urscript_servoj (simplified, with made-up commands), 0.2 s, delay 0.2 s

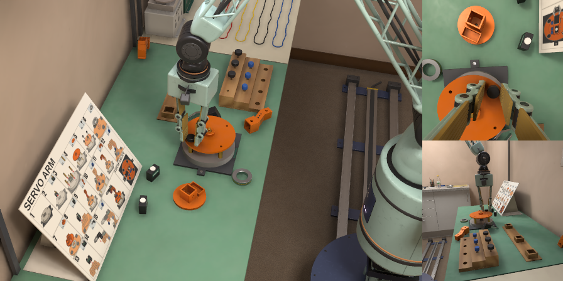R joints -2 32 118 -1 29 -76, 695 20 103, 2 -1 -100, 98 -20 2, 34. Torso joints 55. Base. Camera 419 1253 1339, 12 -70 -71, -98 -21 4
servoj([-0.0348, 0.5662, 2.0537, -0.0173, 0.5064, -1.3221])
rq_move(206)
set_torso([0.055])
set_base([0.000, 0.000, 0.0000])

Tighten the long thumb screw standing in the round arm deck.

servoj([-0.0346, 0.5673, 2.0543, -0.0220, 0.5081, -1.9749])
